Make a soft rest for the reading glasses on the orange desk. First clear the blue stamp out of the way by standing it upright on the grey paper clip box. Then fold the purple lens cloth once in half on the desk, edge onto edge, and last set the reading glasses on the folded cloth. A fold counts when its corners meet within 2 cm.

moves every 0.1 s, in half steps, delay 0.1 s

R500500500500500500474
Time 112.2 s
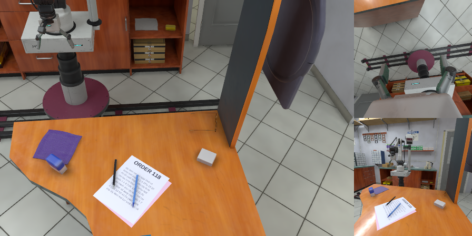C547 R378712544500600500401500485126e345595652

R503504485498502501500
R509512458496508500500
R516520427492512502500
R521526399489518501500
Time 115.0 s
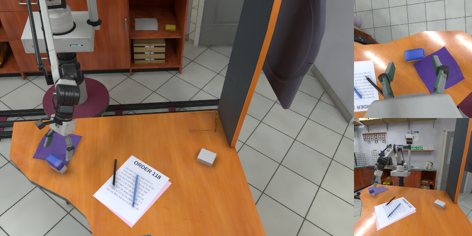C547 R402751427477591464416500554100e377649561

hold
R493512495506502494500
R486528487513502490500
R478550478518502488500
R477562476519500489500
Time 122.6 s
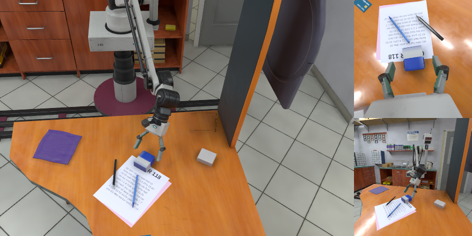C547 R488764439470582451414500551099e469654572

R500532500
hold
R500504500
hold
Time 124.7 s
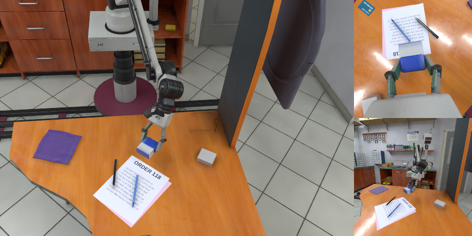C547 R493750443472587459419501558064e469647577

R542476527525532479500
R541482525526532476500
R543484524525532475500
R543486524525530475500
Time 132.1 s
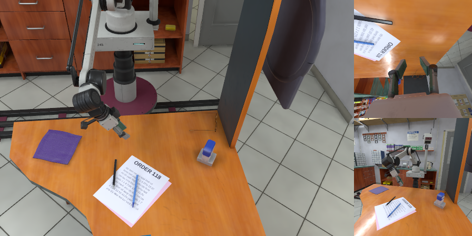C547 R458749454543588520455501590040e433659564

R367510503488458520500
R367508503487458518500
R364510503487458518500
R364510503485458518500
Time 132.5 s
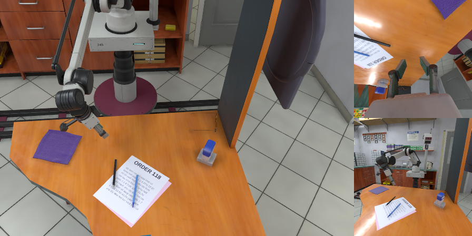C547 R434750455528594522434501576040e427660564

R366510502485458518500
R366508502482458517500
R366508502481458515500
R366508502482458512500
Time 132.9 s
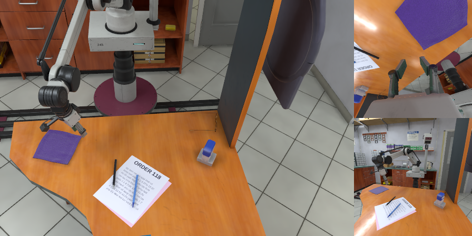C547 R411752455514597518418502557040e420657566

R368508501482458512500
R367510499481458511500
R368510501479458512500
R375524501480460509500
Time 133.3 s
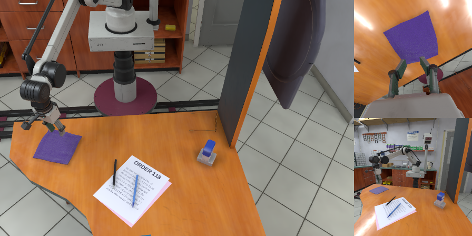C547 R390753456506599510407502537040e414655568

R388538501482464508500
R422552500487476505500
R459554500493488504500
R487540501
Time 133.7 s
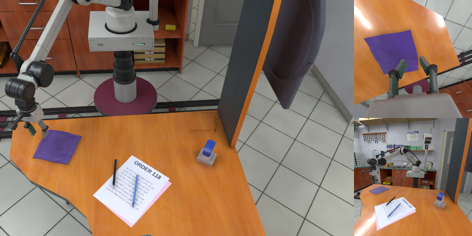C547 R372760456501600501402501518040e406655570

hold
hold
hold
hold
R503524498
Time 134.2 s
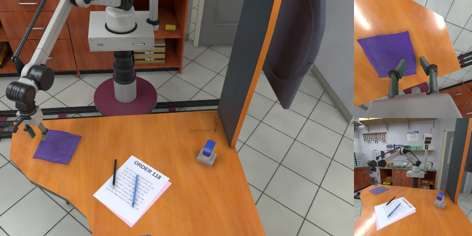C547 R371764456500600500401500517040e406657569

R508548498500502500500
R508560498
R506552499500502500500
R502534499
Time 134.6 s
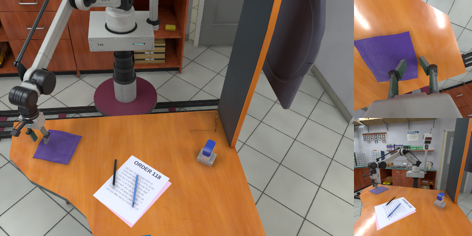C547 R372770455500600500402500518040e406660567

hold
hold
hold
hold
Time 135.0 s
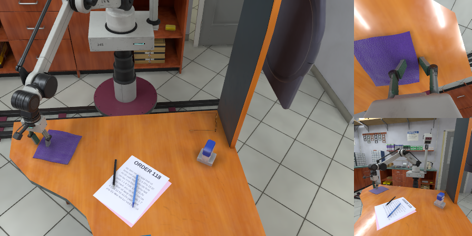C547 R373774455500600500402500518039e406662566

R497506499500502500460
hold
hold
R497504499499500503500
R498504501
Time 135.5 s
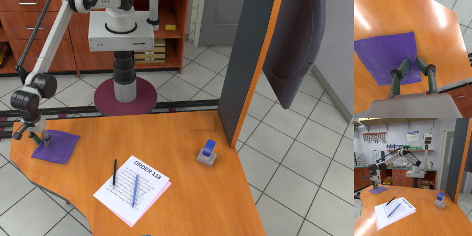C547 R373774455501600500402501519018e405663566

hold
hold
hold
R500494500
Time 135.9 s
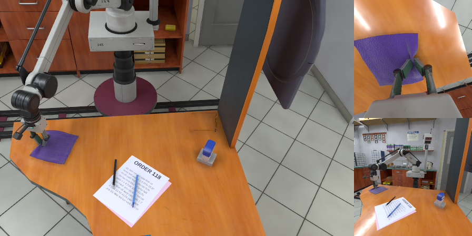C547 R373774455500600499402500518005e406662567

R506472499
R516448496502500503500
R528428496501500506500
R540424494502500512500
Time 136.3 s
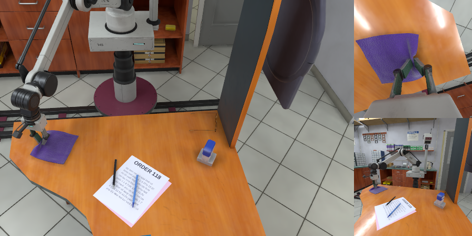C547 R375768455499600500402499518005e408658568

R552426491504500520500
R562442488506500527500
R568468487506500531500
R568498487505500534500
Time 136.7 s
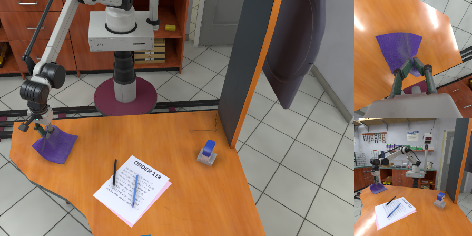C547 R384756453487599502403487518005e417653569

R567526488505500534500
R559546487506500527500
R547556490504500519500
R535558492502500512500
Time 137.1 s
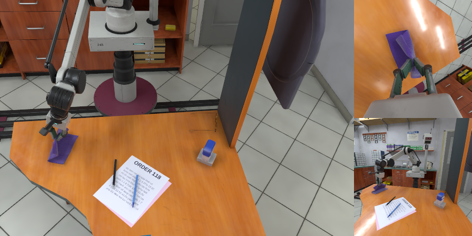C547 R395761451470595505406469517005e426658565

R523552496
R515538498501500502500
hold
R503508501
